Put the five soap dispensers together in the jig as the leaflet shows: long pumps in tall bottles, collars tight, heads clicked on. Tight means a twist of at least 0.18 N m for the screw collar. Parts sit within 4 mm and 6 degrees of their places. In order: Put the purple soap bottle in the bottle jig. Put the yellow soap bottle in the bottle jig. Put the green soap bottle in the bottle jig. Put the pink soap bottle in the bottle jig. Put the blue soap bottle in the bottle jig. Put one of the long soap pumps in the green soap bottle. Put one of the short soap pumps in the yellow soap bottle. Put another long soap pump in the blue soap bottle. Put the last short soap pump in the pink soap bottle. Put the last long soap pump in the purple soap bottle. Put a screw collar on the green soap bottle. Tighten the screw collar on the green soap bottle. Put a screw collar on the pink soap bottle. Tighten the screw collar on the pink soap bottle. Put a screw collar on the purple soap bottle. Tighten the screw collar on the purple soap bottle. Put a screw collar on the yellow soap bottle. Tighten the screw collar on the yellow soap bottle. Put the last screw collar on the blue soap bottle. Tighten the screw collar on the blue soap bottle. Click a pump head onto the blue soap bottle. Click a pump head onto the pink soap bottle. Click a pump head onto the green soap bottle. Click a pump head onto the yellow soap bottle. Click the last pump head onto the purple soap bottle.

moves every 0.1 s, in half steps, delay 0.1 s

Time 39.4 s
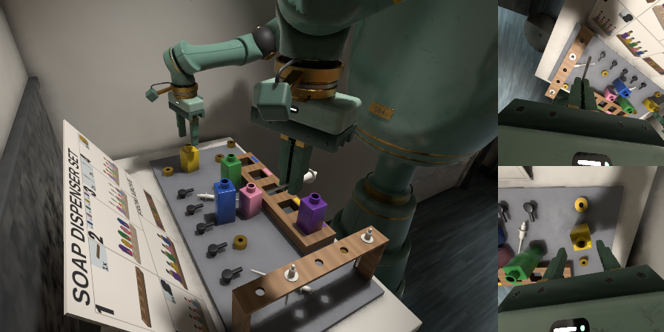C533 R460597429500600500435500576056e513538480 L516558323500600500425500567003e577473299

R502536501
R502542501
R499540502
R499532502
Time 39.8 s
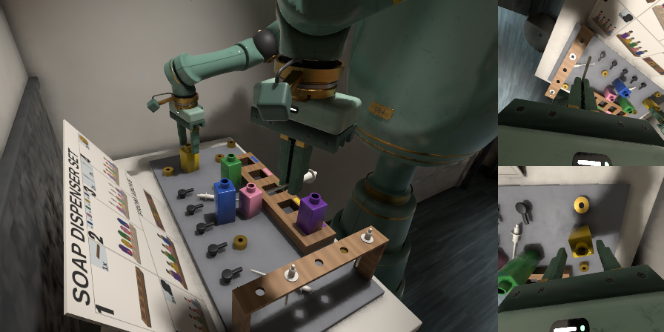C533 R460606430500600500435500576056e514540476 L516558323500600500425500567003e577473299

R500520500
R500510500
R500502500
hold
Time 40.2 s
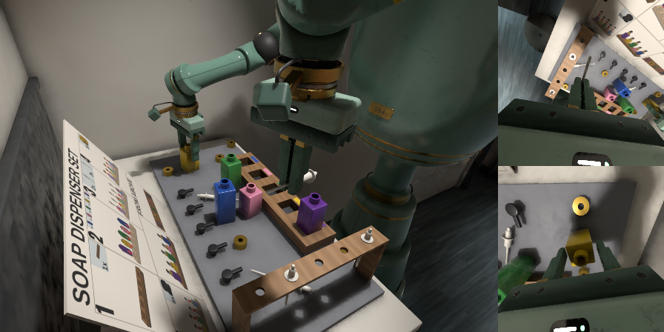C533 R460610429500600500435500576056e515541475 L516558323500600500425500567003e577473299

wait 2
R502498501500500500460
R502498501500500500460
R500500500500500500460
R500500500
R501498498500500500460
